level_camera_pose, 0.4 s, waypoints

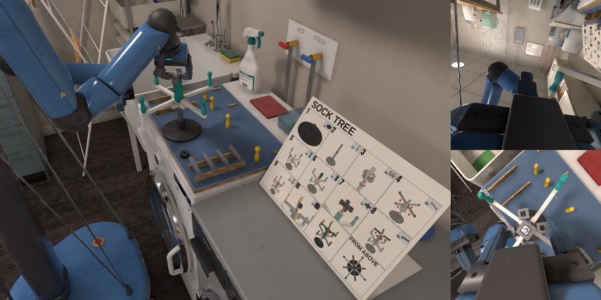R -156 481 1008, 3 86 50, 100 1 -6, 77. L -328 552 927, 28 0 -96, 96 0 28, 0. Base. Camera 1570, 0 62 79, 100 0 0
R461620502503586550600501494077 L418638482528500404596500528000 B500500500

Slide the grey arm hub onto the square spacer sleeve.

R461620502504586550600500493093
